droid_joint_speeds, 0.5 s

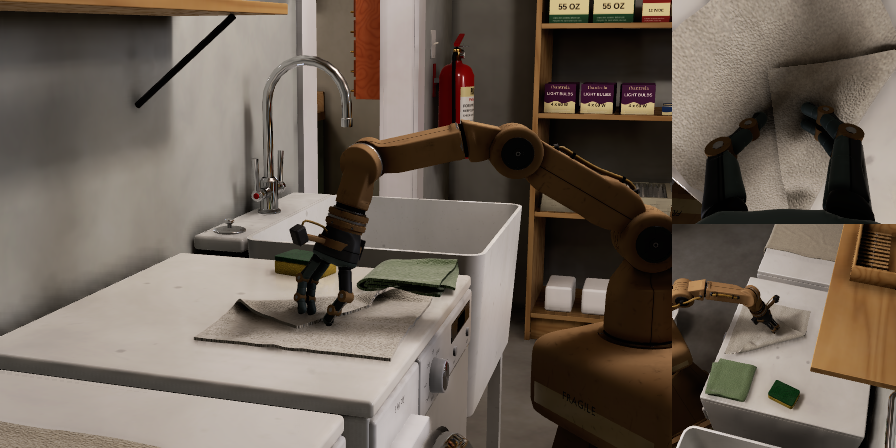R joints 29 49 53 -9 71 23, 489 -200 20, 33 -1 -94, 24 -97 9, 34, tips 0 -25 122, 10 24 123, -10 24 123. Torso joints 335. Camera 1028 967 415, -43 -88 -20, -90 44 -1

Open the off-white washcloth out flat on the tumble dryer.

[0.02, 0.07, -0.14, -0.03, 0.08, -0.04, 0.83, 0.000, 0.015, 0.000, 0.000, -0.015, 0.000, 0.000, -0.013, 0.000, 0.000]
